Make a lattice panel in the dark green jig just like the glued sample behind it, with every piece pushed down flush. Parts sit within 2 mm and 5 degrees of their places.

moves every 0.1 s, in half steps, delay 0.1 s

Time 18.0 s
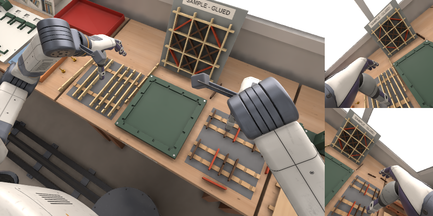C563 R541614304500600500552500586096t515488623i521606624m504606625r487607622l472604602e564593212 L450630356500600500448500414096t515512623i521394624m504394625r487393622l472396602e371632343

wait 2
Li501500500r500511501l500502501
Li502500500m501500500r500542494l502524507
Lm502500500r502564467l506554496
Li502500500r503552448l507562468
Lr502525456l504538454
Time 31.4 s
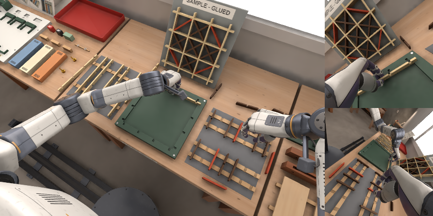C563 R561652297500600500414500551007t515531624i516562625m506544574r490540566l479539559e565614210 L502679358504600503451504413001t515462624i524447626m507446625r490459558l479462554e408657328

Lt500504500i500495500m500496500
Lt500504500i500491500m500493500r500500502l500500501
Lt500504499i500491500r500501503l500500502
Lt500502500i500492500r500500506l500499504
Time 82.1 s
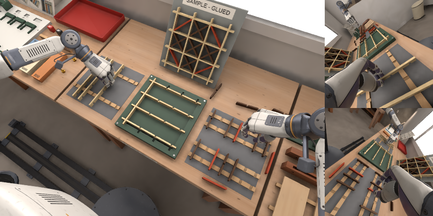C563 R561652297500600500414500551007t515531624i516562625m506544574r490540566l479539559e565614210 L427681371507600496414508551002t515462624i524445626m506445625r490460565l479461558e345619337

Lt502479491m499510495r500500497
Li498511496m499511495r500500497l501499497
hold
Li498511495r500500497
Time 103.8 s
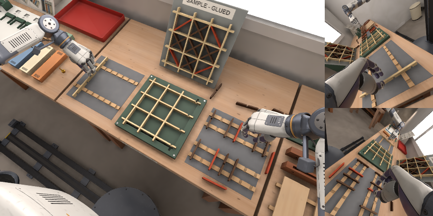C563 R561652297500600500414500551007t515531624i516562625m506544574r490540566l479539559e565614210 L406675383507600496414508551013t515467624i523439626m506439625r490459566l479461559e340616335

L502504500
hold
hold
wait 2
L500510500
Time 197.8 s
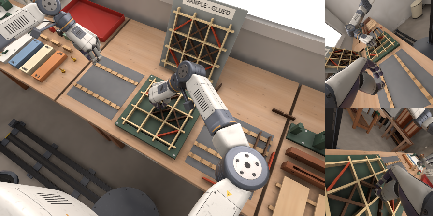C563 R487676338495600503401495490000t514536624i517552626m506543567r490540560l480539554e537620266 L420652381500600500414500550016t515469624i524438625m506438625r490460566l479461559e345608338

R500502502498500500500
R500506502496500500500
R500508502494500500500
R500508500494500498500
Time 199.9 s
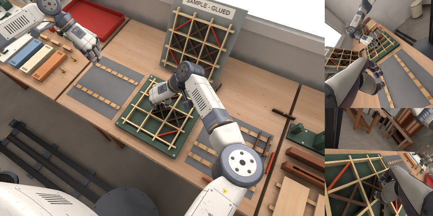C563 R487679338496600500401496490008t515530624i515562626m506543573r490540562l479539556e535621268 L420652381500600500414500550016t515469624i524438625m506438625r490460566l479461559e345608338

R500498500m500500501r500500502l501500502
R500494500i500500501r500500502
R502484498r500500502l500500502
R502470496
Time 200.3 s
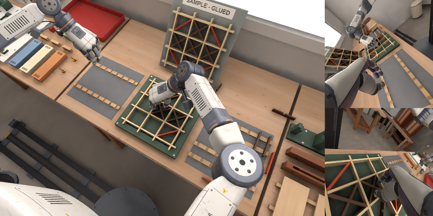C563 R487678338496600500401496490005t515532625i516562625m506543574r490540565l479539558e536621268 L420652381500600500414500550016t515469624i524438625m506438625r490460566l479461559e345608338

R513460481500496500500
R529458458500488500500
R547466433500480502500e549482458
R557482414498470502500e554486444
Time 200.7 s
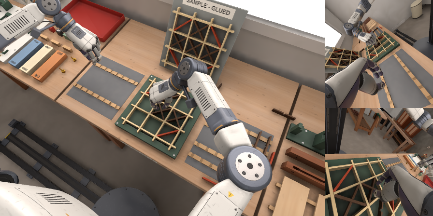C563 R490671333496600500401496485005t515532625i516561626m506543574r490540566l478538560e542617262 L419652381500600500413501550016t515469624i524438625m506438625r490460566l479461559e345608338

R563494405498464502500e553492442
R566500403498460502500e549496440
R566500403498460502500
R566502401496460502500
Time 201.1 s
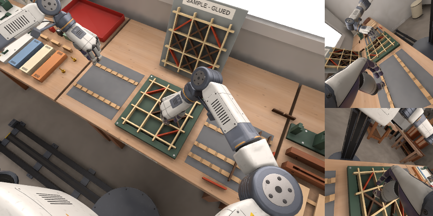C563 R502669314495600499408495462005t515532625i516561626m506543574r490540566l478538560e552616250 L420652381500600500414500550016t515469624i524438625m506438625r490460566l479461559e345608338

R566502401496462500500
R566502401496460500500e535494436
R566500401498460500500e533490434
R564500403498460502500e531488430
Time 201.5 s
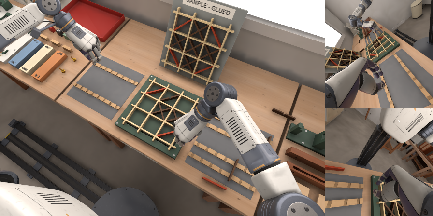C563 R514669294495600496421494440005t515532625i516561626m506543574r490540566l478538560e559615237 L420652381500600500413501550016t515469624i524438625m506438625r490460566l479461559e345607338

R563502405496462500500
R561504410496464500500
R554510420496470500500
R545518433498476500500
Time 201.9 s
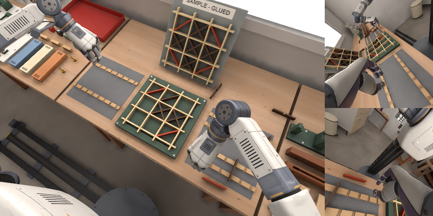C563 R526670276496600494438493422005t515532625i516561626m506543574r490540566l478538560e563615223 L420652381500600500413501550016t515469624i524438625m506438625r490460566l479461559e345608338

R530526452498486500500
R516530475498492500500
R507528490e500502496
R502520500
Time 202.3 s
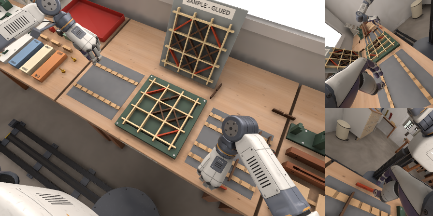C563 R531675267497600493445492417005t515532625i516561626m506543574r490540566l478538560e564616218 L420652381500600500413500550016t515469624i524438625m506438625r490460566l479461559e345608338

R500510500
hold
hold
hold
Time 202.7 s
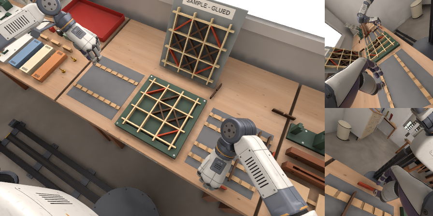C563 R531676267497600493445492417005t515532625i516561626m506543574r490540566l478538560e564616218 L420652381500600500414500550016t515469624i524438625m506438625r490460566l479461559e345608338

R500500502
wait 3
R500510500
R500520502
R500526502
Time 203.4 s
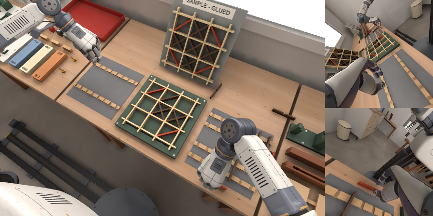C563 R531678268497600493445492417005t515532625i516561626m506543574r490540566l478538560e564617219 L420652381500600500414500550016t515469624i524438625m506438625r490460566l479461559e345608338

R500522500
R502516500
R502510500
R500506500
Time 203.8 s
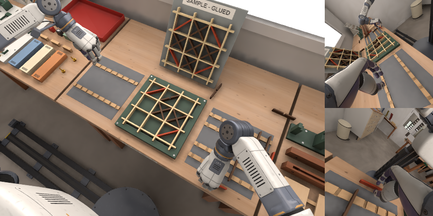C563 R531682268497600493445492417005t515532625i516561626m506543574r490540566l478538560e564618219 L420652381500600500414500550016t515469624i524438625m506438625r490460566l479461559e345608338

hold
hold
hold
Rt500505500i500495500
hold
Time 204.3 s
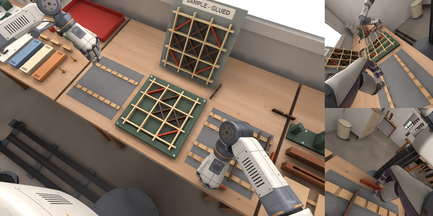C563 R531682268497600493445492417004t515533625i516561626m506543574r490540566l478538560e564619219 L420652381500600500414500550016t515469624i524438625m506438625r490460566l479461559e345608338

Rt500505500i501494500
Rt500505500i501494500
Rt500505500i501494500
Rt500502499i500497499
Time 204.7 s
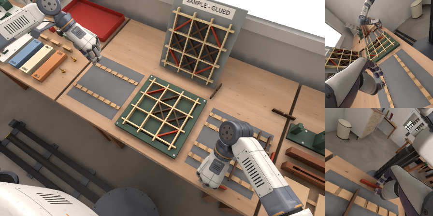C563 R531682268497600493445492417000t515538625i516556627m506543574r490540566l478538560e564619219 L420652381500600500414500550016t515469624i524438625m506438625r490460566l479461559e345608338

Rt501506498i501492497m500500499r500501499l501501499
Rt502511495i502490495m500500497r500500497l501501497
Rt502514495
Rm500500497r500500497l501500497
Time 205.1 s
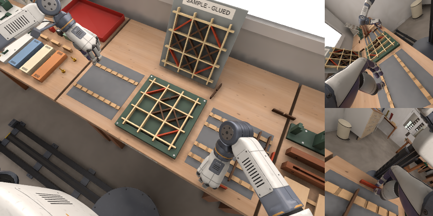C563 R531682268497600493445492417000t515538624i517554626m506543572r490540563l479539557e564619219 L420652381500600500414500550016t515469624i524438625m506438625r490460566l479461559e345608338

Rt501511497i501490496m500500497r500500497l500500498
Rt501509497m500500497l500500498
Rm500500497r500500497l500500498
Rm500500497l501499499
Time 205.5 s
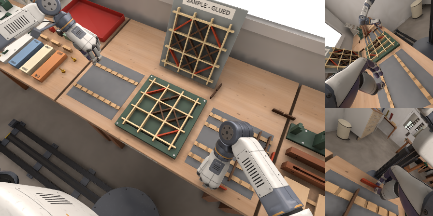C563 R531682268497600493445492417000t515539624i516555626m506543568r491540560l479539554e564619219 L420652381500600500414500550016t515469624i524438625m506438625r490460566l479461559e345608338

hold
Rt501510497
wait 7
R500496500
R500490500
R500476500
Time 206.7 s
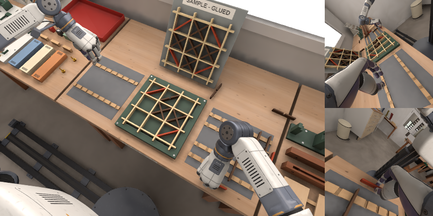C563 R531682268497600493445492417000t515539624i516555626m507543566r491540559l479539554e564618219 L420652381500600500414500550016t515469624i524438625m506438625r490460566l479461559e345608338

R498460504500502500500
R485444515500504500500
R468438530500510500500
R444452552500518500500e491482545
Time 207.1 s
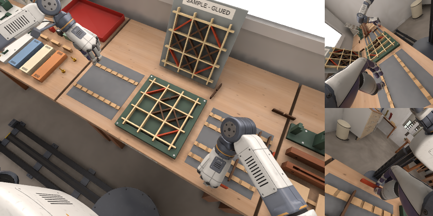C563 R530673269497600493444492418000t515539624i516555626m507543566r491540559l479539554e564615221 L420652381500600500414500550016t515469624i524438625m506438625r490460566l479461559e345608338

R425474568500526500500e483492563
R416492578500530500500e476504572
R414500580500532500500e475506568
R414502578502534500500e471504570
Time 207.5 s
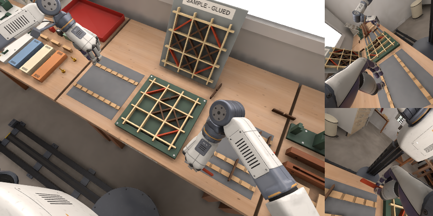C563 R516668283496600494431492428000t515539624i516555626m507543566r491540559l479539554e560615234 L420652381500600500414500550016t515469624i524438625m506438625r490460566l479461559e345607338

R412500580502534500500
R412500580502534500500
R412502580502534500500
R412502580502534500500e459502563
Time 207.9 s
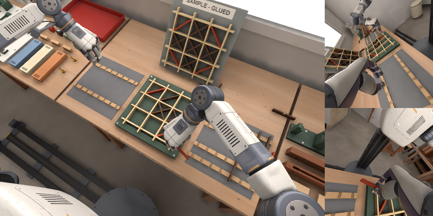C563 R499668299495600495416493446000t515539624i516555626m507543566r491540559l479539554e553617248 L420652381500600500414500550016t515469624i524438625m506438625r490460566l479461559e345608338

R414500580502532500500
R414500580504532500500
R414500578504532500500
R418502576502532500500e450502552
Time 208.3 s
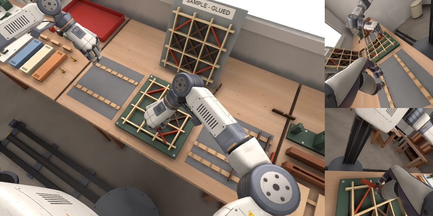C563 R482668315494600497406494465000t515539624i516555626m507543566r491540559l479539554e544617260 L420652381500600500414500550016t515469624i524438625m506438625r490460566l479461559e345608338

R424504570502530500500e450494550
R435510559502522500500
R446516548502514500500
R463520533502508500500
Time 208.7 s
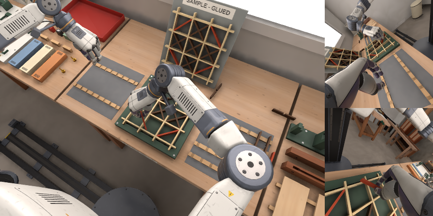C563 R468669328494600498402494482000t515539624i516555626m507543566r491540559l479539554e535617269 L419652381500600500414500550016t515469624i524438625m506438625r490460566l479461559e345608338

R478522522
R491518511
R496514504
hold
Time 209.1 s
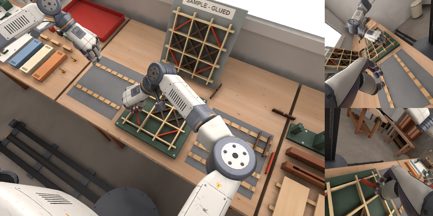C563 R464673332494600498401494484000t515539624i516555626m507543566r491540559l479539554e531619271 L420652381500600500414500550016t515469624i524438625m506438625r490460566l479461559e345607338

R500502500
hold
hold
hold
R500498498510500501500
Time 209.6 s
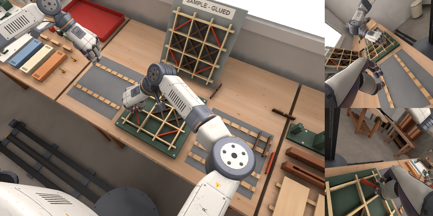C563 R464673332494600499401494484000t515539624i516555626m507543566r491540559l479539554e531620271 L420652381500600500414500550016t515469624i524438625m506438625r490460566l479461559e345607338

R500498496518500501500
R502500496
R502504498506500502500
R500508502
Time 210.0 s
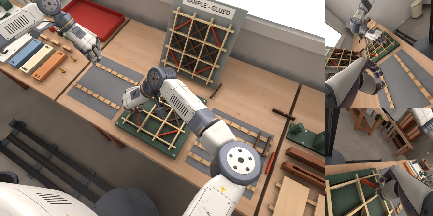C563 R464673332493600507401495484000t515539624i516555626m507543566r491540559l479539554e535620269 L420652381500600500414500550016t515469624i524438625m506438625r490460566l479461559e345608338

R500508502
R500506498
R500504494
R500506496
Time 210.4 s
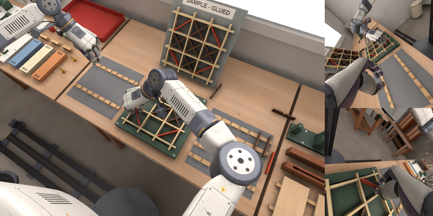C563 R464675332493599507401494484000t515539624i516555626m507543566r491540559l479539554e535621268 L420652381500600500414500550016t515469624i524438625m506438625r490460566l479461559e345608338

R500508500
R500508502496500498500
R498506504492500497500
hold
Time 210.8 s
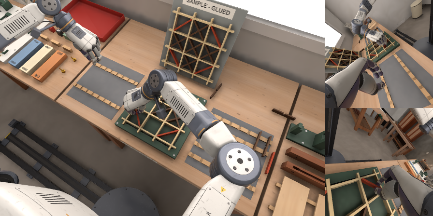C563 R464676332494600505401495484000t515539624i516555626m507543566r491540559l479539554e534621269 L420652381500600500414500550016t515469624i524438625m506438625r490460566l479461559e345608338

R500502502
hold
hold
hold
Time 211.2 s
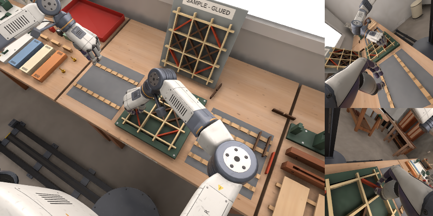C563 R464676332494600504401495484000t515539624i516555626m507543566r491540559l479539554e533622270 L420652381500600500414500550016t515469624i524438625m506438625r490460566l479461559e345607338

hold
R500504500496500498500
R500510502492500497500
R500514502e489496509
R500514502e494500506
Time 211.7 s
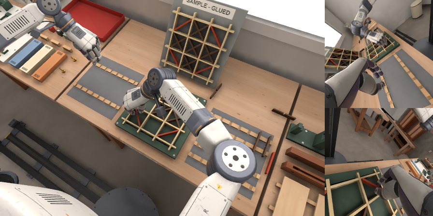C563 R464678332495600501401495484000t515539624i516555626m507543566r491540559l479539554e531622271 L420652381500600500414500550016t515469624i524438625m506438625r490460566l479461559e345608338

hold
hold
hold
hold
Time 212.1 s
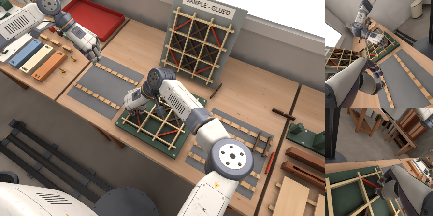C563 R464679332495600500401495484000t515538624i516555626m507543566r491540559l479539554e531622271 L420652381500600500414500550016t515469624i524438625m506438625r490460566l479461559e345608338

Rt501505498i501495498
Rt499500500i500499500
Rt500498500i500502500
Rt500496500i499504500
Rt500495500i499506500m500500502r500500502l500500501
Rt500495500i499506500m500501503r500500503l500500503
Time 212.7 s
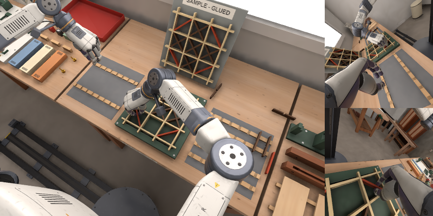C563 R464679332495600500401495484001t515535624i516558626m507543567r491540559l479539554e531622271 L420652381500600500414500550016t515469624i524438625m506438625r490460566l479461559e345608338

Rt501498500i500503500m500501504r500500504
Rt501499500m500501504r499501503
Rm500500502r499501503l500500502
R500496500m500500502r500500502
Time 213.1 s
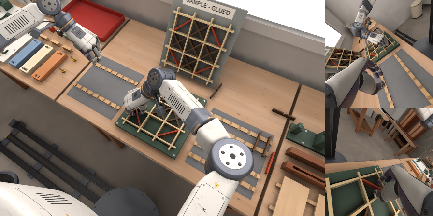C563 R464679332495600500401495484006t515532624i516562626m507544571r490540564l479539557e531622271 L420652381500600500414500550016t515469624i524438625m506438625r490460566l479461559e345608338

R502484498m500500502r500500502
R504470498l500500501
R520460496500502500500r500500501
R545458489500504500500m500499501l500501501
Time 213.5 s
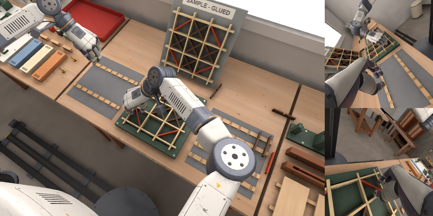C563 R465674332495600500401495485006t515532624i516562626m507544573r490540565l479538559e533620270 L420652381500600500414500550016t515469624i524438625m506438625r490460566l479461559e345608338

R575464484500510500500e551480462
R598480477498514500500e565482443
R610494474498520502500e567488435
R612500474498522502500
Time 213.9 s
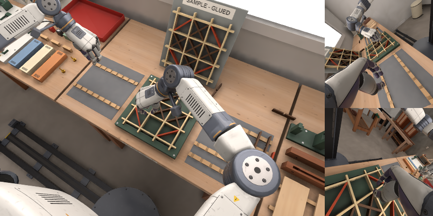C563 R482669327495600500400495494006t515532624i516562626m507543574r490540566l479539559e544616260 L420652381500600500414500550016t515469624i524438625m506438625r490460566l479461559e345608338

R612500474500522500500
R612500474500522500500
R614500473498524500500e545498431
R614500475498524502500e539496433
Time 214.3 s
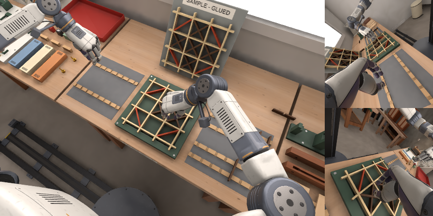C563 R504669322494600501401494510006t515532624i516562626m507543574r490540566l479539560e554617245 L420652381500600500413501550016t515469624i524438625m506438625r490460566l479461559e345608338

R612500474500522500500e535492432
R612502474500522500500e529498440
R612500474500524500500e524500444
R614500475498524502500e520498447
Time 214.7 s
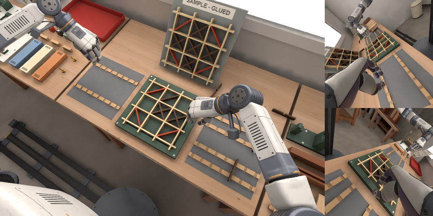C563 R526669316494600502403494525006t515532624i516562626m507543574r490540566l479539560e560616233 L420652381500600500414501550016t515469624i524438625m506438625r490460566l479461559e345607338

R614502473498524502500e517494455
R612500474500522500500
R612500474500522500500
R612500474500522500500
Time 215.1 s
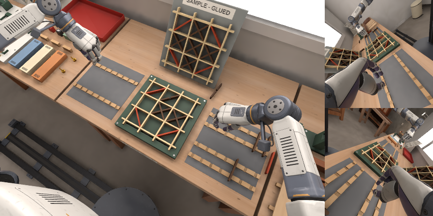C563 R549669311493600503409493540006t515532624i516562626m507543574r490540566l479539560e563615224 L420652381500600500414500550016t515469624i524438625m506438625r490460566l479461559e345608338

R614500475498524500500
R612500474500524500500
R608502476500522500500e502494494
R602504476500518500500
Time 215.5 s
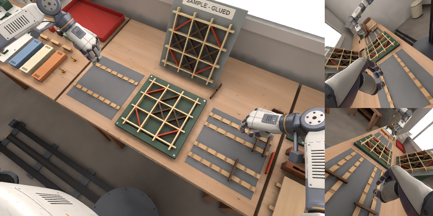C563 R571670305493600503416492554006t515532624i516562626m507543574r490540566l479539560e564616220 L420652381500600500414500550016t515469624i524438625m506438625r490460566l479461559e345608338

R590506481500516500500
R573514484500510500500
R553520488498506498500
R535524493
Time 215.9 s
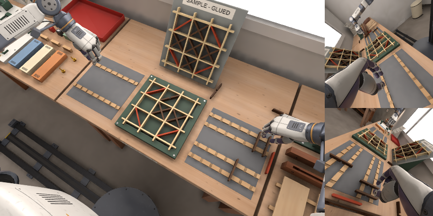C563 R586672301493600504421492560006t515532624i516561626m507543574r490540566l479539560e563617224 L420652381500600500413500550016t515469624i524438625m506438625r490460566l479461559e345608338

R516524497
R506518500500500500500
R500510500
hold
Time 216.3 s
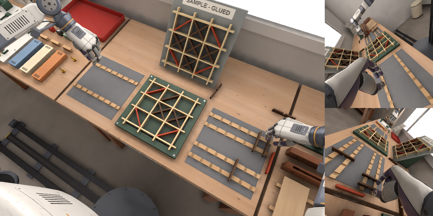C563 R588675301493600504421492561006t515532624i516562626m507543574r490540566l479539560e562619226 L420652381500600500414500550016t515469624i524438625m506438625r490460566l479461559e345608338

hold
hold
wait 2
R500510502
R500520502
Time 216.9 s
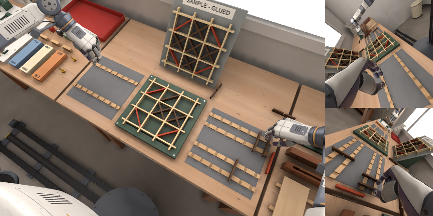C563 R588676301493600504421492561006t515532624i516561626m507543574r490540566l479539560e562619226 L420652381500600500414500550016t515469624i524438625m506438625r490460566l479461559e345608338

R500526500
R500522500
R500516500
R500510500
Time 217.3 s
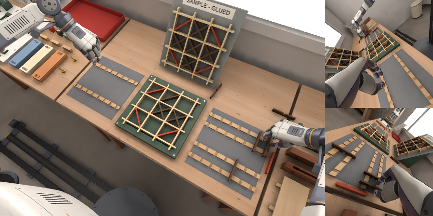C563 R588680301493600504421492561006t515532624i516562626m507543574r490540566l479539560e561621227 L420652381500600500414500550016t515469624i524438625m506438625r490460566l479461559e345608338

hold
hold
hold
Rt500505500i501495500
hold
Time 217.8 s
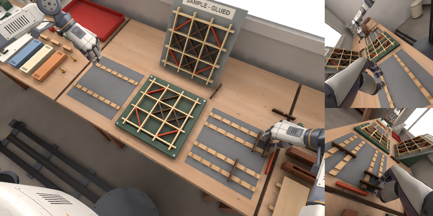C563 R588681301493600504421492561004t515533624i516561626m507543574r490540566l479539560e561621227 L420652381500600500414500550016t515469624i524438625m506438625r490460566l479461559e345608338

Ri500494500
Rt500504500i500494500
Rt499504500i500494500
Rt500501500i501497499
